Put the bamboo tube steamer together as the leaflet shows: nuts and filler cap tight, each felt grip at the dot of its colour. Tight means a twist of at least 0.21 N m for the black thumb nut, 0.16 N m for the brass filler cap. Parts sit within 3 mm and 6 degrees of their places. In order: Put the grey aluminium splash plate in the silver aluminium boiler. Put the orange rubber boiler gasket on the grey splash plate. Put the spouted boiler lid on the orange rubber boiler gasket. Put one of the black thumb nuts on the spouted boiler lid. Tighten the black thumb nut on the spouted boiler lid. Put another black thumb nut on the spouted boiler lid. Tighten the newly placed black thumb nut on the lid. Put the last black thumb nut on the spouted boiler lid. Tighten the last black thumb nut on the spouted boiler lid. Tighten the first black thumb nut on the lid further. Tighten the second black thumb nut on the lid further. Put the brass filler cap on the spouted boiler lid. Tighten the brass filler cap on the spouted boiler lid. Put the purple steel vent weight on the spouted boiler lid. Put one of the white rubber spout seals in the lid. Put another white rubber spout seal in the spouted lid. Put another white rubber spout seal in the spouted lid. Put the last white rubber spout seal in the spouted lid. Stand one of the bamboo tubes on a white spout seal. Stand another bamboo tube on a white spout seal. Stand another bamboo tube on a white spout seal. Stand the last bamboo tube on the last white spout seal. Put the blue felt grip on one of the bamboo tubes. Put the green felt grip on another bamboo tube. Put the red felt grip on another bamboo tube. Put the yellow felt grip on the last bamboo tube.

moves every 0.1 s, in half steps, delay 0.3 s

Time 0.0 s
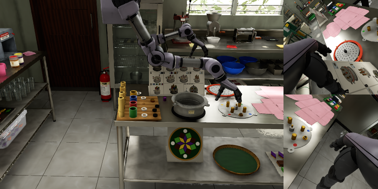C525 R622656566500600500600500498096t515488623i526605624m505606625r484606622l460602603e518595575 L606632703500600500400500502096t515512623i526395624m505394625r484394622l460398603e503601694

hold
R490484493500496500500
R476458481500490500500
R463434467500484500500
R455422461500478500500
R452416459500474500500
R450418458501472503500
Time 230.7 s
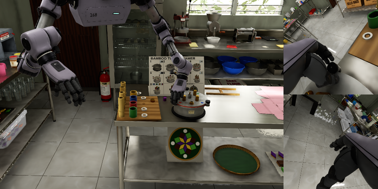C525 R433598453500600500589500455096t515488623i526605624m505606625r484606622l460602603e372591519 L552673595500600502526499597040t515481624i523426625m505426625r489460566l473462559e526575673

L499500497499440497500
L496500498
hold
L500500500499500497500
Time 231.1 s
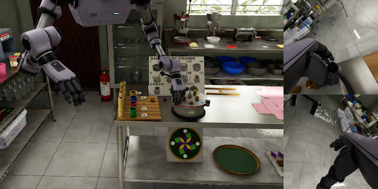C525 R433598452500600500589500455096t515488623i526605624m505606625r484606622l460602603e372591519 L552673595499600501464499593040t515481624i523426625m505426625r489460566l473462559e506581674

L500500500
L500500500
Lt500499500i500501500m500501500
L500500500t500496500i500504500m500504500
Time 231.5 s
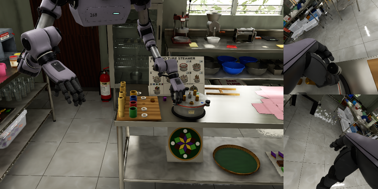C525 R433598452500600500589500455096t515488623i526605624m505606625r484606622l460602603e372591519 L551673594500600500460500592040t515481624i523426625m505426625r489460566l473462559e505581674

L500500500500504500500t500495500i500505500m500505500
L502500501500506500500i500505500m500505500
L502500501500508500500t500496500i500505500m500505500
L500500500500528500500t500497500i500504500m500505500
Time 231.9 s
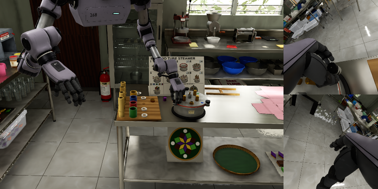C525 R433598452500600500589500455096t515488623i526605624m505606625r484606622l460602603e372591519 L552673594500600500460500592036t515479624i523428625m505428625r489460566l473462559e505581674

L500500500502556501500t500497500i500503500m500503500
L502500501502574501500t500499500i500501500m500501500
L502500501500576500500t501491498i500505499m500504498r500500499l500500499
L498498499499554502500t502483495i499509497m500508497r500500497l500500497
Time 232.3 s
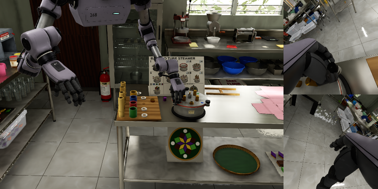C525 R433598452500600500589500455096t515488623i526605624m505606625r484606622l460602603e372591519 L551673594500600500474500597026t515475624i522433625m505434625r489460566l473462559e512579674

Lt501482495i499510497
Li499510497m500508497r500500497
Lt501484496r500500497l500500498
Ll500500498
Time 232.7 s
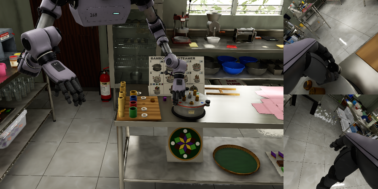C525 R434598452500600500589500455096t515488623i526605624m505606625r484606622l460602603e372591519 L552673595501600500518499598023t516473624i522434625m505435625r489460564l473462558e525575673

L500498500500502500500t503474491i499514496m500512495r500500497l500500498
L501498498500506500500t503471489i499516495m500513494r500499497l500500498
L501498498500506500500t503470489i499517495m500514495l500499498
L501498498500506500500r500499498l500499498
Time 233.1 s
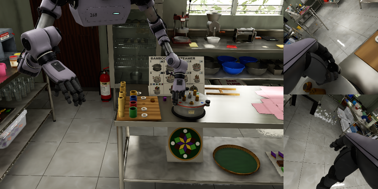C525 R434598452500600500589500455096t515488623i526605624m505606625r484606622l460602603e372591519 L552673595500600500518499598023t515473624i522434625m505435625r489460560l473462555e526575673

L500498500500518500500r500499498l500499498
L500498500500534500500
L500498500500542500500
L500498500499542502500t503470488m500513494r500499499l500499499
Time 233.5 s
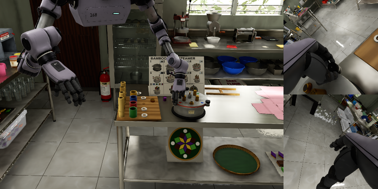C525 R433598453500600500589500455096t515488623i526605624m505606625r484606622l460602603e372591519 L552673594500600500522499598022t515472624i522435625m505436625r488459558l473462553e527575673

L500500500499542502500
L500500500500542500500
L500500500502544501500
L500500500502544501500
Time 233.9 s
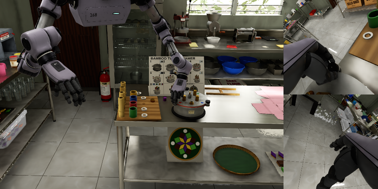C525 R433598452500600500589500455096t515488623i526605624m505606625r484606622l460602603e372591519 L552673595500600500550500586021t515472624i522435626m505436625r488458556l472461551e533576668

L500500500500544500500
L500500500500542500500
L500500500502544501500
L498500499502544501500
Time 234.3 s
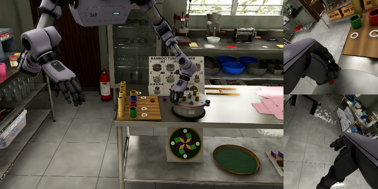C525 R433598452500600500589500455096t515488623i526605624m505606625r484606622l460602603e372591519 L552673594500600500575500567021t515472624i522435626m505436625r488457555l472460551e535580663

L500500500500544500500
L500498500500542500500
L500500500501542498500
L500500500503542499500
